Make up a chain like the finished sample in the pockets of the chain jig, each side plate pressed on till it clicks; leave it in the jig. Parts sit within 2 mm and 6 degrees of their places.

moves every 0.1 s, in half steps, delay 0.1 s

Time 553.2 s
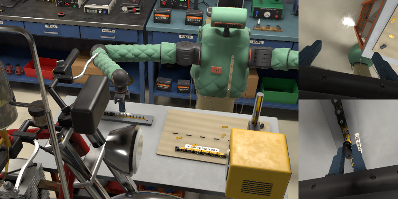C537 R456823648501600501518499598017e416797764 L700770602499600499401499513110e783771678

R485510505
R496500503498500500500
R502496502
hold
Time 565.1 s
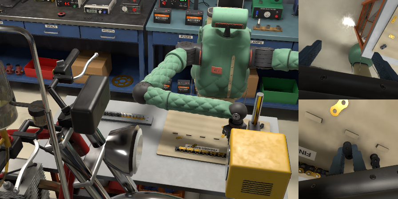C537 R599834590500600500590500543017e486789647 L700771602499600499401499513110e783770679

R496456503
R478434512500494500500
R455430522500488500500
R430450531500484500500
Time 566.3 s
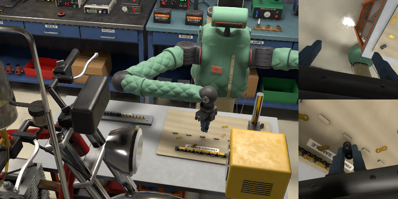C537 R565820604501600500577500564017e455786670 L700770602499600499401499513110e783770679

R409498538500482500500
R410500540500482502500
R410498540502484502500
R410496540502484500500e450508574
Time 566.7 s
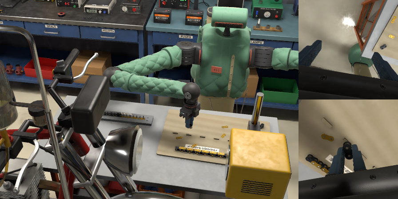C537 R544820613501600499567500574017e442789685 L700771602499600499401499513110e783770679

R408496541500482500500
R408498541500482500500
R409500539500482500500
R407500539500482500500
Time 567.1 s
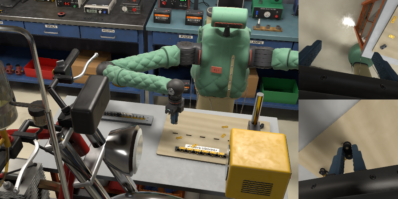C537 R525820621501600500557500582017e431790702 L700770602499600499401499513110e783770679

R409500537500484500500
R407498537500484500500
R407498539500482502500e473506578
R409498539500482502500e477500577
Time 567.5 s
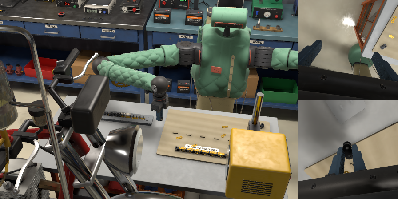C537 R506821628501600500546500589017e423793721 L700770602499600499401499513110e783770679

R411498538500482500500
R407496539500482500500
R407494539500484500500
R407496539500484502500
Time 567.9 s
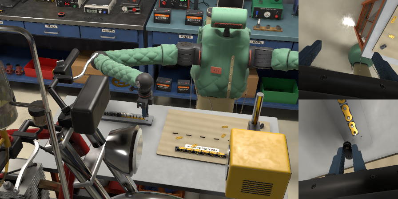C537 R487821636501600500534500594017e418794739 L700770602499600499401499513110e783771678

R409498538500482502500
R419508535500484500500
R432520530500488500500
R451524521500490502500
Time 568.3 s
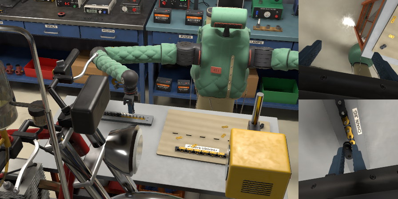C537 R468821643501600500522500597017e416796755 L700770602499600499401499513110e783771678

R468520514500494502500
R487508508
hold
R502496502500498500500
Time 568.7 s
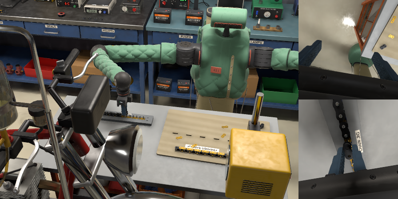C537 R460826646501600500518500598017e416797762 L699770602499600499401499513110e783771678

hold
R502496502500500500500
hold
R503498504
R503500504
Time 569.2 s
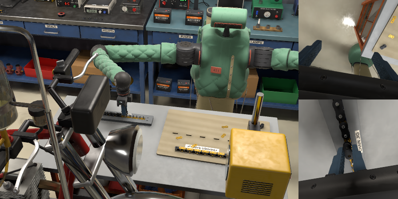C537 R460826646501600500517500598017e416797762 L699770602499600499401499513110e783771678

R503500504500502500500
R502500502
hold
hold
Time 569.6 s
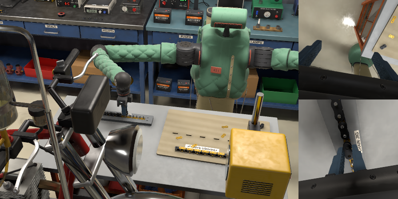C537 R461827647501600500518499598017e416797762 L699770602499600499401499513110e783771678

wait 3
R504496501
hold
R505496503
hold
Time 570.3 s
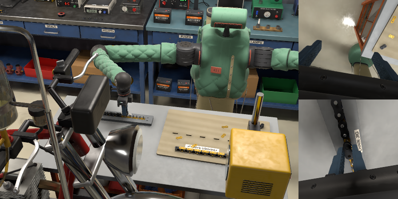C537 R461827647501600500518500598017e416797762 L700770602499600499401499513110e783771678

hold
R498496500
hold
hold
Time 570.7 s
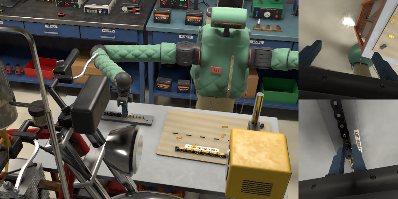C537 R461827647501600500518500598017e416797762 L700770602499600499401499513110e783771678

hold
R500498502
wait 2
R500498502
R500500502
R502500502
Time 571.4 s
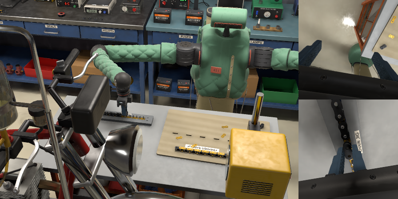C537 R460827647501600500518499598017e416797762 L700770602499600499401499513110e783771678

R502500502
R502500502
R502502502
R502502502
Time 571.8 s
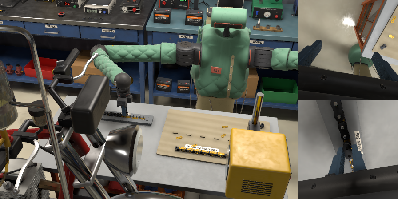C537 R460828647501600500518499598017e416797762 L700770602499600499401499513110e783771678

R502502502
R500502502
R500504502
R500504502
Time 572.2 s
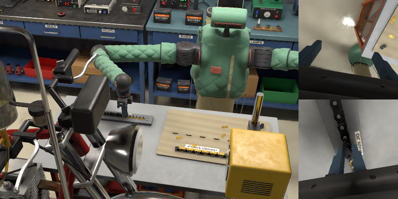C537 R460829647501600500518499598017e416798763 L700770602499600499401499513110e783771678

R502502502
R502502502
R502504502
R502504502
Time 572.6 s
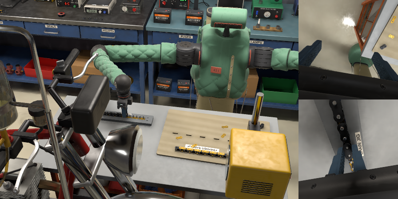C537 R461831647501600500518500598017e416798763 L700770602499600499401499513110e783771678

R502502502
R500500502
R500500502
R502500502
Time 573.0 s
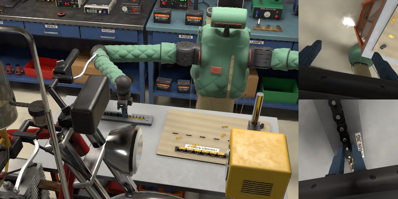C537 R460832647501600500518499598017e416798763 L700770602499600499401499513110e783771678

R502500502
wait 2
R502500502500500500514
R502500502500500500511
hold
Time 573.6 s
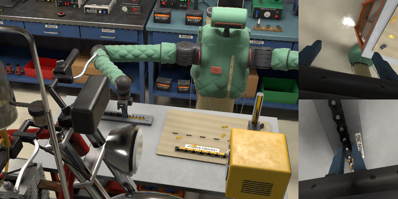C537 R461832647500600500518500598019e416798763 L700770602499600499401499513110e783771678

hold
hold
hold
R500476502
R506456501
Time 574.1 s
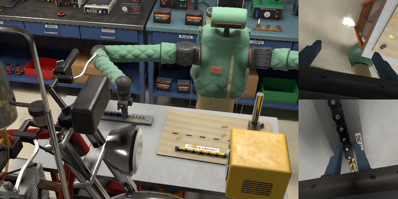C537 R461832647501600501518499598028e416798763 L700770602499600499401499513110e783771678

R533448490498508500500e503486459
R561456477500516500500
R582470467500518500500
R593488465500516500500
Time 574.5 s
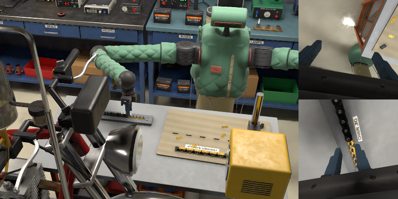C537 R467823644501600500523500597028e416796757 L699770602499600499401499513110e783770679

R595496465500516500500
R593498465500516500500e516490408
R595498465500516500500
R595496465500516500500
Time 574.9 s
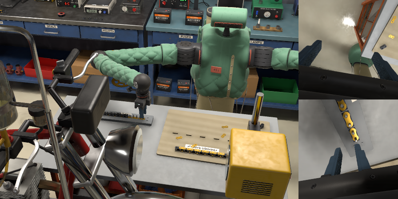C537 R488823635500600500536500593028e418795740 L699770602499600499401499513110e783770678

R595498465500516500500
R591498465498516500500
R594496467498516498500e534490407
R596496467500516498500
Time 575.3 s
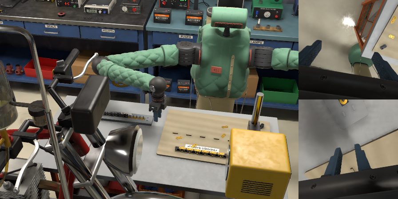C537 R508823628500600500547500588028e423793721 L700771602499600499401499513110e783770679

R595496465500516500500
R593498465500516500500
R591498465500516498500
R593498465500516498500e553492409
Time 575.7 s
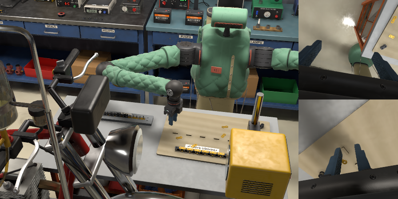C537 R528822620500600500557500582028e432791702 L700771602499600499401499513110e783771679

R593498465498516500500e557488411
R593496465498516500500e561492412
R594496467500516500500e566496413
R592496467500516498500e569494419
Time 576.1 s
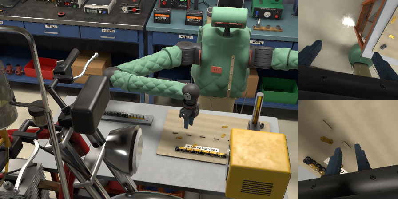C537 R548822612500600500566500575028e443789684 L700771602499600499401499513110e783770679

R593496465498516498500
R591498463498516500500
R591496465500516500500
R591498465500516498500
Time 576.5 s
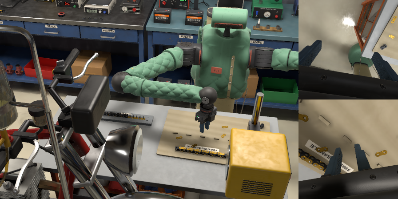C537 R567822604500600500575500566028e457787668 L700771602499600499401499513110e783771679

R591498465498516498500
R594498467498516500500e584492436
R594496467498516500500e587490440
R589496466500514498500
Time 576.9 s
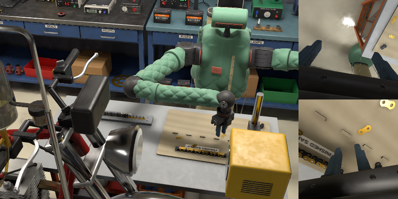C537 R585822598500600500581500558028e473785655 L700771602499600499401499513110e783770679

R591498463500516498500
R587500464498516500500
R578512470498514500500
R565524476500512498500
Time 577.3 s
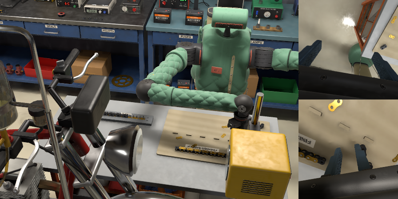C537 R606823589500600500588500547028e491783645 L700771602499600499401499513110e783770678

R548526483500510498500
R528518489
R514510498498502500500
hold
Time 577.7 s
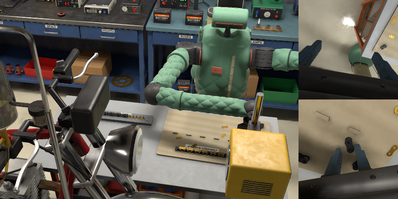C537 R615828585500600500591500542028e501785640 L700771602499600499401499513110e783770678

R498498502
hold
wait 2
R496498503
R494498503
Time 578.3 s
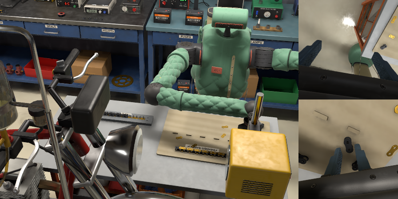C537 R615828585500600500591500542028e502786640 L700771602499600499401499513110e783770678

hold
hold
hold
R500500502
R501504504
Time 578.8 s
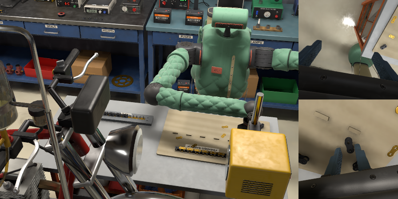C537 R615829585500600500591500542028e501786640 L700771602499600499401499513110e783770678

R501510504
R501514504
R501516504
R499516504
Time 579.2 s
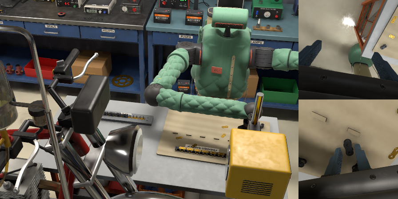C537 R615832586500600500591500542028e501787640 L700771602499600499401499513110e783770678

R499510504
R498504502
R498500502
hold
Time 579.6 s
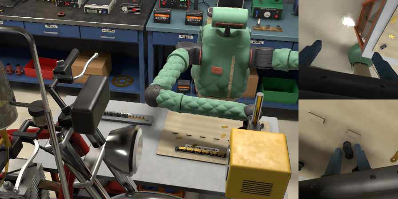C537 R616834586500600500591500542028e501789640 L700771602499600499401499513110e783770678

hold
R498498502500500500472
hold
hold
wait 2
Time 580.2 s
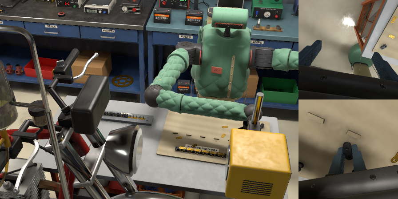C537 R615834586500600500591500542017e501789640 L700771602499600499401499513110e783770678

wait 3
R498474502
R497452505500498498500
R478430512500494498500
R453426523500488500500
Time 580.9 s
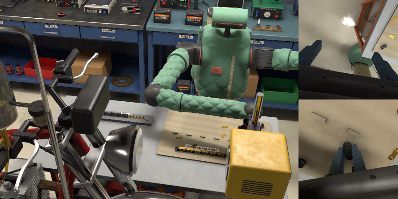C537 R615830586500600500590500543017e501787640 L700771602499600499401499513110e783770678

R426448531500484500500
R411478536500482500500
R405498537502482500500e422510540
R401498540502482500500
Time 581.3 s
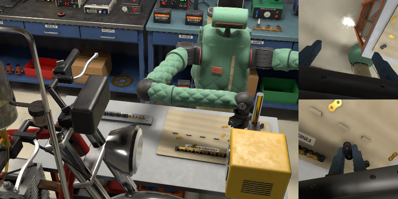C537 R602820592501600499586500552017e489783646 L700770602499600499401499513110e783770678

R404496542500484500500
R404498542500484502500
R404498542500482502500
R405498539500482500500
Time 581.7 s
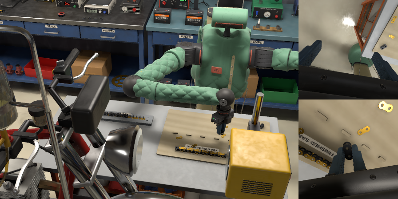C537 R582820600501600499578500562017e471784657 L700771602499600499401499513110e783770679

R401498540500482500500
R402498542502482500500
R404498542502484500500e435512566
R402498542500484500500e436508572
